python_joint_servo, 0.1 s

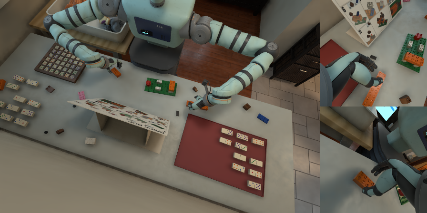R joints 55 71 -54 132 139 -99 -54, 289 -192 786, -1 0 -100, -88 47 0, 46, tips 13 10 104, 18 68 105, 4 68 105. L joints 27 97 -21 121 134 -78 40, 368 307 842, -60 -20 -77, -77 40 50, 28, tips 13 -19 104, 18 -59 105, 4 -60 105. Torso joints 149. Base. Camera 777 199 1597, -39 -6 -92, -30 95 6
right.servo_j([0.959, 1.244, -0.937, 2.306, 2.419, -1.721, -0.948])
right.gripper.move(0.046)
right.move_thumb(0.013, 0.010, 0.104)
right.move_index(0.018, 0.068, 0.105)
right.move_middle(0.004, 0.068, 0.105)
left.servo_j([0.473, 1.693, -0.370, 2.103, 2.338, -1.361, 0.694])
left.gripper.move(0.028)
left.move_thumb(0.013, -0.019, 0.104)
left.move_index(0.018, -0.059, 0.105)
left.move_middle(0.004, -0.060, 0.105)
torso.move(0.149)
base.move(0.000, 0.000, 0.000)

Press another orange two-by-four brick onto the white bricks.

right.servo_j([0.931, 1.229, -0.947, 2.293, 2.379, -1.714, -0.963])
right.move_thumb(0.012, 0.009, 0.104)
left.move_middle(0.004, -0.059, 0.105)
